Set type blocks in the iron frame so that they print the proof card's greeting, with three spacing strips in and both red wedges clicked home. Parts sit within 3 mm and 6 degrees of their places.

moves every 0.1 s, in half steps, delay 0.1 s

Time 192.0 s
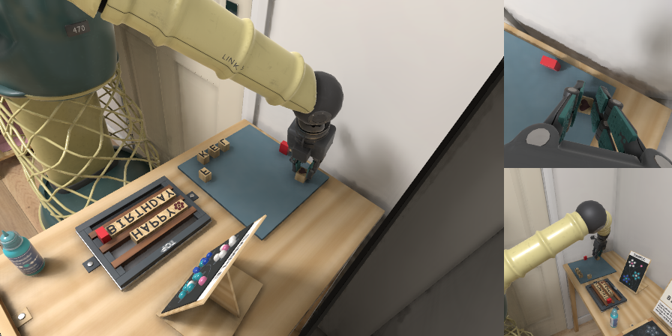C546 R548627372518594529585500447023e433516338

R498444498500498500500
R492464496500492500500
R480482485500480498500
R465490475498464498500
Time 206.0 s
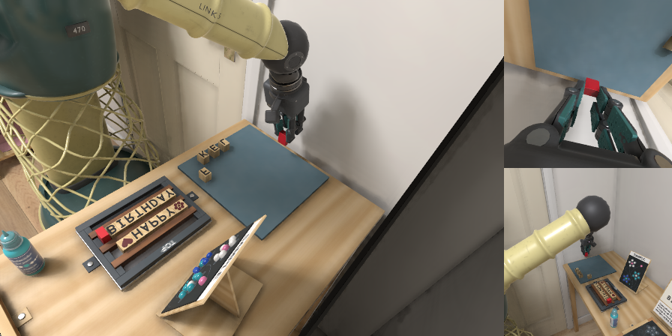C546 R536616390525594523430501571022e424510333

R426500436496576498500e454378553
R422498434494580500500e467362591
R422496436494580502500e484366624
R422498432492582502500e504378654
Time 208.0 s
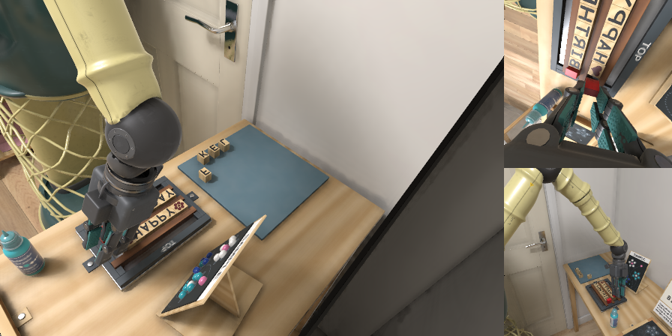C546 R456620311463592488573521435022e424473373

R498502498500502500500
hold
hold
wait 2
R498496506
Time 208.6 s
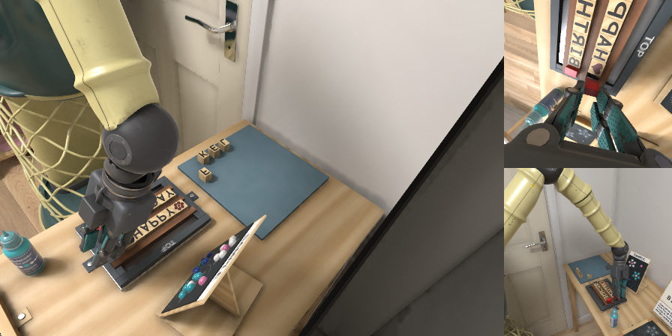C546 R456620311463592488572521434022e424474372

R496496510
R498502508
R500510506500502500500
R500514502
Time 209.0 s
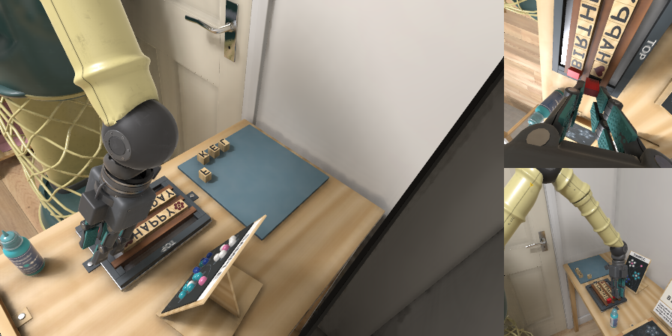C546 R455620312463592488572521434022e424473373

R500514500
R500510500
R500506500
R502504498498500498500
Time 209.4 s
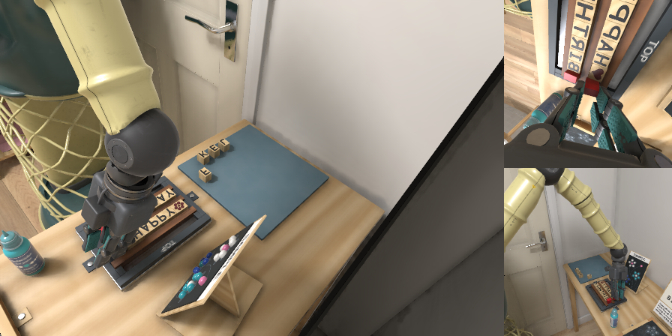C546 R455623312463592488571521433022e426475372

R502504498496500496500
R498504502488500488500
R494506506483500481500
R494508510483498481500
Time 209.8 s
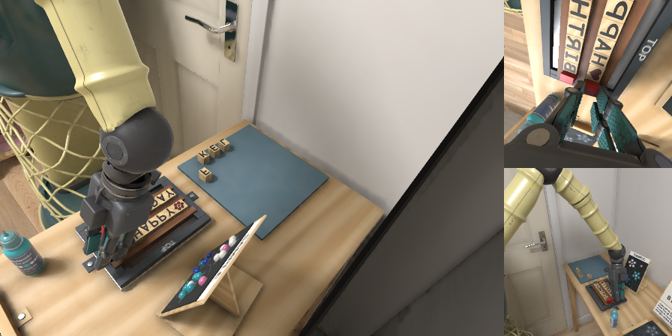C546 R455624312468593483572512432022e426474374

R496510508486498486500
R498510504492500492500
R498508502
hold
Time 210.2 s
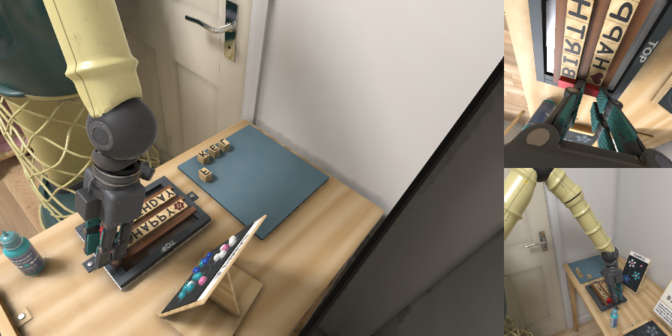C546 R454626313477594475573500432022e428472382

R500506502500500500500
hold
hold
R500502502
R500498502
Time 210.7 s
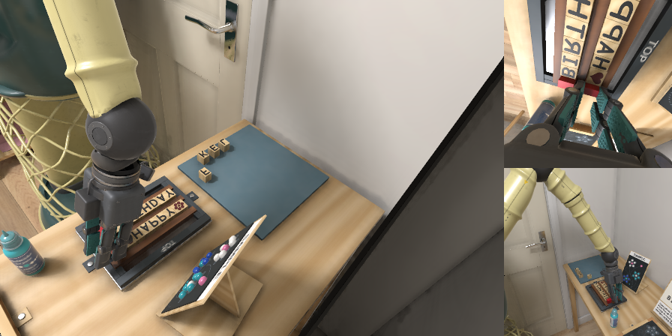C546 R454626313477594475573500432022e428472382

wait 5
R500496502
hold
hold
R500498502500500500515
R500500500500500500504
hold
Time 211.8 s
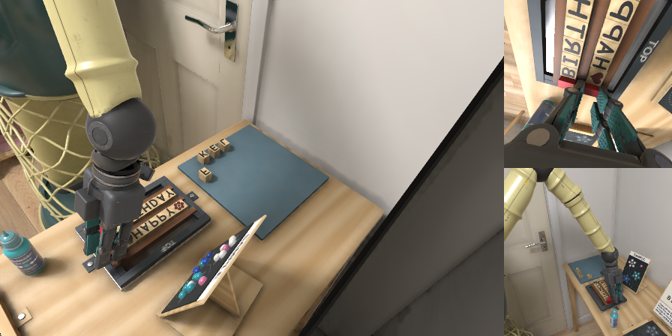C546 R454626313477594475573500432026e428472382

R500502500
hold
hold
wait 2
R500488500
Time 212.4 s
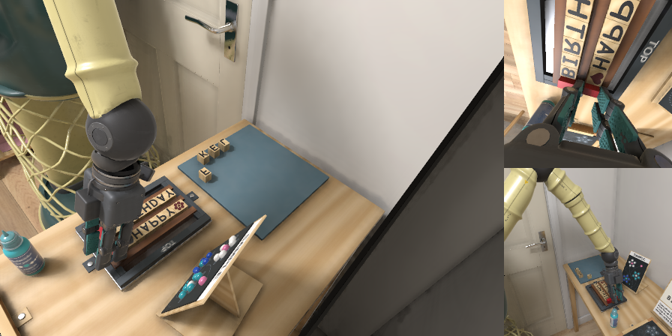C546 R454627313477594475573500432026e429473382

R500474500e482482499
R500462500
R500456504502500498540
R509458522506500494540
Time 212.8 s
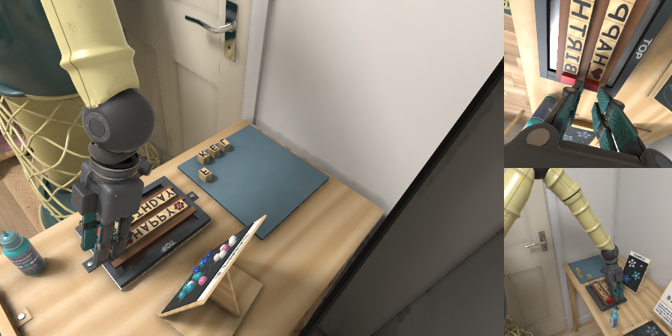C546 R454622313477594475573500432026e425469382

R519460541510500490540
R524460559516502486540
R528456567519502483540e423458476
R528454571521500481531
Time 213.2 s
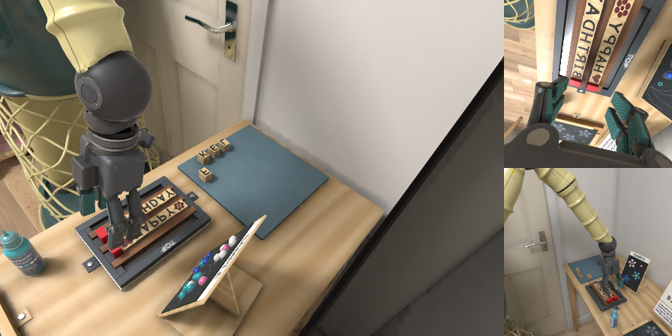C546 R458613321483597482573500432081e415461382

R526454569521500483500
R522460559518500485500
R519468549514500486500
R513480530510500490500
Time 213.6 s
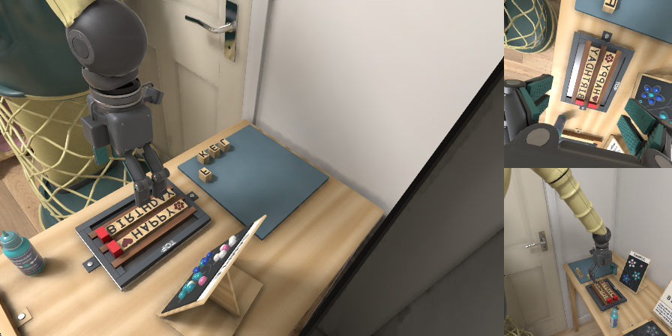C546 R463604335496600495573499432112e400454378

R508490514
hold
R502500502502500500500
hold
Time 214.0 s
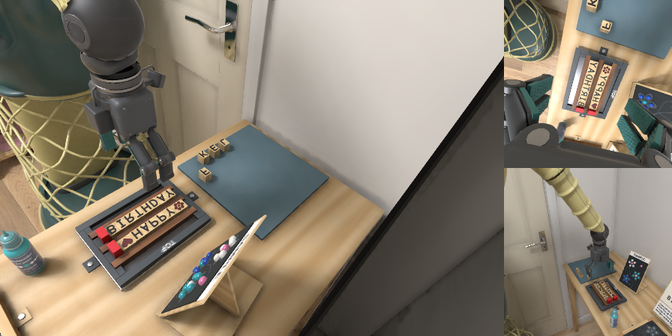C546 R465601339500600499573499431112e395452376

hold
hold
hold
hold
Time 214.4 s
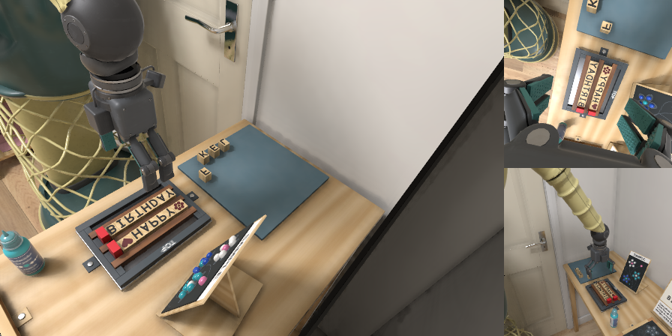C546 R465601339500600500573500431112e395452376

hold
hold
hold
hold
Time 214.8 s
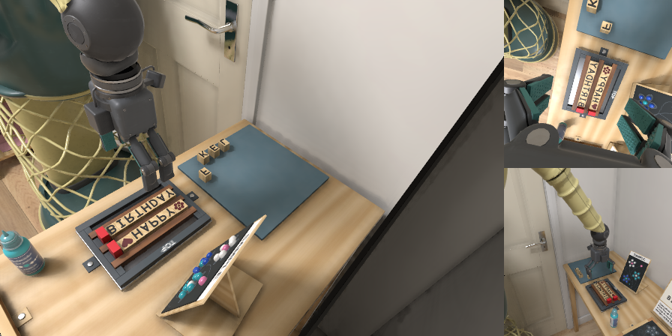C546 R465601339500600500573500431112e395452376

hold
hold
hold
hold
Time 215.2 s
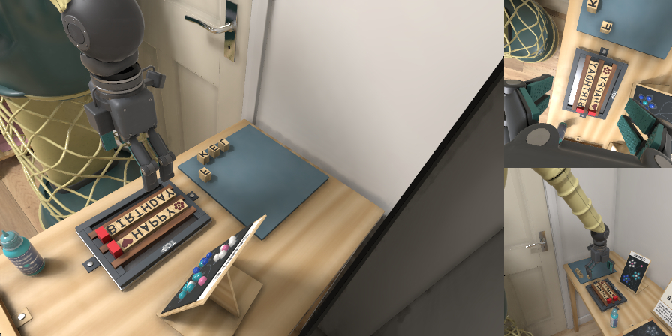C546 R465601339500600500573500431112e395452376

done
